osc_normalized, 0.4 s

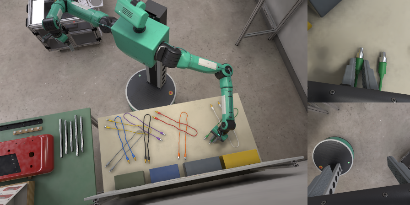R 347 -433 375, 0 0 -100, 0 -100 0, 110. L 300 763 16, 47 -10 -88, -23 -97 -1, 14. Base. Camera 729 568 1546, -28 -21 -94, -53 84 -3

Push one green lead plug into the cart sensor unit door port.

[0.001, 0.002, 0.000, 0.000, 0.000, 0.000, -1.00, -0.039, 0.070, 0.330, -0.002, 0.011, 0.279, 1.00, 0.000, 0.000, 0.000]
